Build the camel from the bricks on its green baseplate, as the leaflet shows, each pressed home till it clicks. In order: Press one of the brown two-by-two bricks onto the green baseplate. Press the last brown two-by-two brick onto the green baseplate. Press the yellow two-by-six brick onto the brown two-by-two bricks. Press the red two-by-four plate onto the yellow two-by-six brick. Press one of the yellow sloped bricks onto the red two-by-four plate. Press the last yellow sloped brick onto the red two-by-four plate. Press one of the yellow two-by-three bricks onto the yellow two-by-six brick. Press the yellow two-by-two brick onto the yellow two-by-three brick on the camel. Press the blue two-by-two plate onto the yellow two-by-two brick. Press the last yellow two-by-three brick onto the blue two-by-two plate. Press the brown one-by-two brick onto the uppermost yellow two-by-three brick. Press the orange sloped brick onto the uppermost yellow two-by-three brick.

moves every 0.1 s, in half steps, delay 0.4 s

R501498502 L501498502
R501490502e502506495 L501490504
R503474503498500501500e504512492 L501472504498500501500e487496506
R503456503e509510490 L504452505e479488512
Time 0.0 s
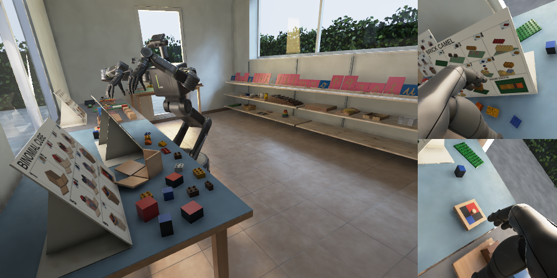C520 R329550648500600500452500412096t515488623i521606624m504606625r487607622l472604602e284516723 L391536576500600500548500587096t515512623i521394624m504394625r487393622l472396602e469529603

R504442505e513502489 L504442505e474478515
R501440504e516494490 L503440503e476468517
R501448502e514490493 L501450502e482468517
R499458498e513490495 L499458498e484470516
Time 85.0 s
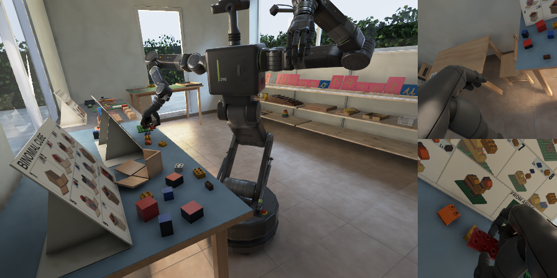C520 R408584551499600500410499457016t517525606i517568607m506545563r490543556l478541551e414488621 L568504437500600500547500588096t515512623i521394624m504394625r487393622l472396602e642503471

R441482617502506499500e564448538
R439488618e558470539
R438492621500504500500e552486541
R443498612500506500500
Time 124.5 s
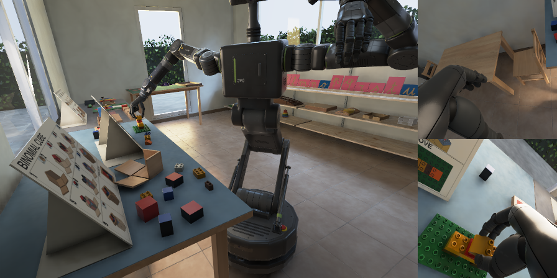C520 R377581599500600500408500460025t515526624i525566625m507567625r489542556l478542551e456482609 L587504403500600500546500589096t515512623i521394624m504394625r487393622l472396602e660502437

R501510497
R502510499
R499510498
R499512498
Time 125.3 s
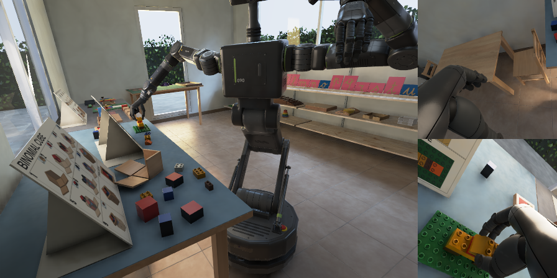C520 R377584600499600500408499460025t515526624i525566625m507566625r489542556l478542551e456485610 L587504403500600500546500589096t515512623i521394624m504394625r487393622l472396602e660502437

R499526498t504537484
R496502499500500500500
hold
hold
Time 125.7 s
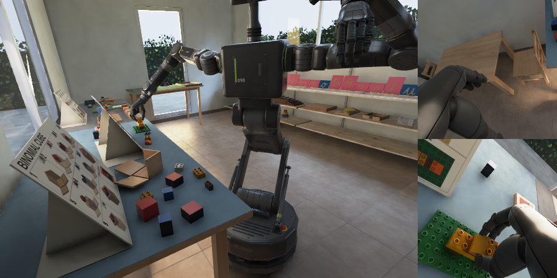C520 R377585600499600500408499461025t515526624i525565625m507566624r489542556l478542551e455486610 L588505402500600500546500589096t515512623i521394624m504394625r487393622l472396602e660502437

hold
hold
R499498498
hold
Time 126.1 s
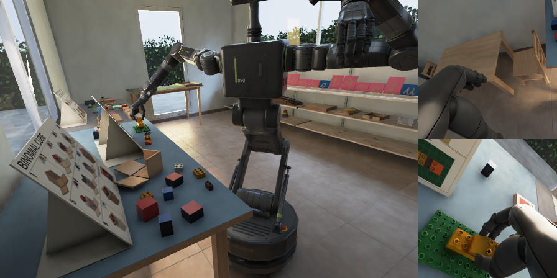C520 R376585600499600500408499461025t515526624i525565625m507566625r489542556l478542551e455485610 L587504403500600500546500589096t515512623i521394624m504394625r487393622l472396602e660502437

hold
hold
hold
hold
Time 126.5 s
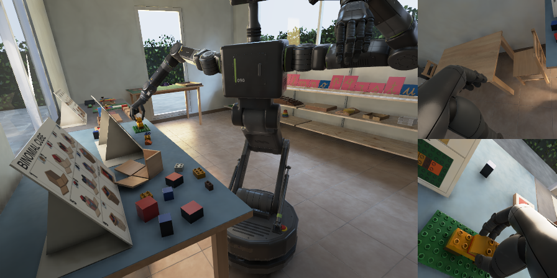C520 R376584600499600500408499461025t515526624i525566625m507566625r489542556l478542551e455485609 L587504403500600500546500589096t515512623i521394624m504394625r487393622l472396602e660502437

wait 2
Rt503530489i497484495m499485494
Rt501512497i499494498m499494498
Rt500499500i500501500m500501500
Rt500499500m500501500
Rt500499500i500502500m500502500
Rt500499500i500502500m500502500
Rt500495500i500505500m500505500r500500501l500500501
Rt500491500i500509500m500509500r500500503l500498504
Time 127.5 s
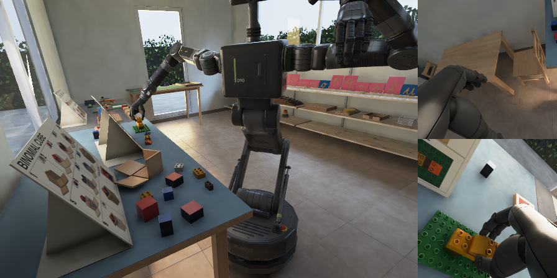C520 R376584600499600500408499461029t515523624i525567625m507568625r489542556l478542551e455485610 L587504403500600500546500589096t515512623i521394624m504394625r487393622l472396602e660502437

Rt500493500i499508500m500507500r500499503l500499503
Rt500497500r500498506l501498505
Ri499501500l501500503
Rr500500504l500501503
R501496497r500500502l500500502
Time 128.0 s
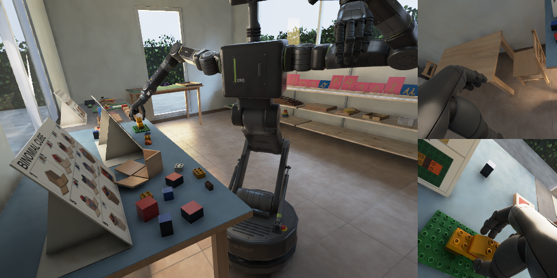C520 R376585600499600500408499461045t515516624i524576625m507577625r490542559l478540554e455485610 L587504403500600500546500589096t515512623i521394624m504394625r487393622l472396602e660502437

R501486497t500501500r500500502
R501472497
R501456497r500500502l501500501
R504448494l501500501
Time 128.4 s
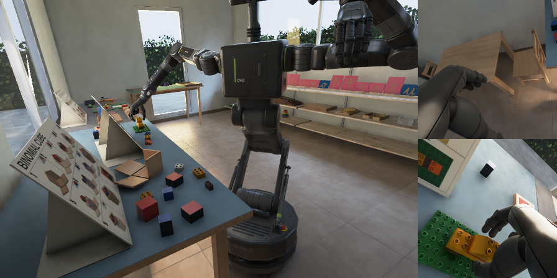C520 R376585600499600499408499461047t515516624i524577625m507578625r490541564l478540558e455485610 L587504403500600500546500589096t515512623i521394624m504394625r487393622l472396602e660502437

R513458470500502500500
R525476438l500499501
R540494408499504498500
R550504394502506499500
